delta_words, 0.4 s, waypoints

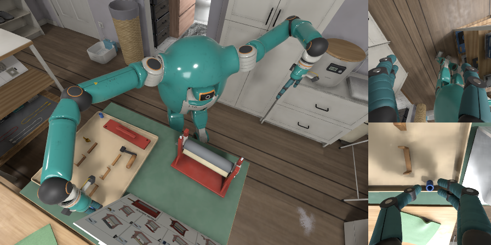R -318 730 126, 0 100 1, 93 0 -38, 32, tips 0 -25 145, 12 24 147, -12 24 147. L 554 600 658, 0 100 0, -76 0 -65, 126, tips 0 75 145, 12 -74 147, -12 -74 147. Base. Camera 782, 4 81 58, 100 -5 0

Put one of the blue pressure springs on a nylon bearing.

R down 16 open 1t500500500i500500500m500500500 L right 0 B500500500
